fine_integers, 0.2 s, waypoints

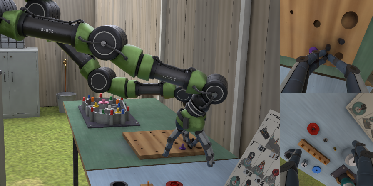R 708 -237 133, 0 -1 -100, 94 -34 0, 126, tips 0 -75 146, 12 74 147, -12 74 147. L 735 170 42, -8 -3 -100, 89 45 -9, 1, tips 0 10 145, 12 -8 147, -12 -7 146. Base. Camera 668 -1392 567, -10 97 -20, 99 11 3
70755,-23727,13311,25682,18044,-87,12610,0,-7485,14559,1152,7363,14674,-1151,7363,14674,73495,16975,4202,-16202,-26264,1087,117,0,1044,14475,1151,-827,14689,-1152,-739,14621,0,0,0

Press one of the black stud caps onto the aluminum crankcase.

70758,-23726,13315,25676,18040,-95,12610,0,-7483,14560,1152,7360,14675,-1151,7360,14675,73520,17046,5065,-16202,-26264,1088,0,0,813,14367,1152,-457,14524,-1152,-587,14525,3,2,3
